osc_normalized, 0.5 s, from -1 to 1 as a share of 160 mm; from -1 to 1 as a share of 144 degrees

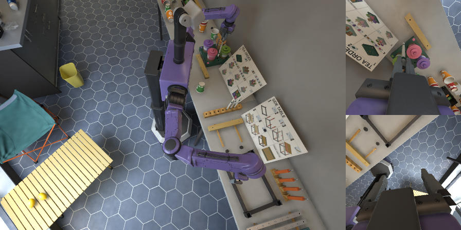R 412 -572 432, 0 0 -100, 0 -100 0, 94. L 352 436 359, 1 -1 -100, -89 45 -1, 11. Base. Camera 131 -691 1264, -7 40 -91, 99 17 0

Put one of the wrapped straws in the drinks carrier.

[0.000, 0.000, 0.000, 0.000, 0.000, 0.000, -1.00, -0.272, 0.710, 0.061, 0.000, 0.003, 0.059, 0.84, 0.000, 0.000, 0.000]
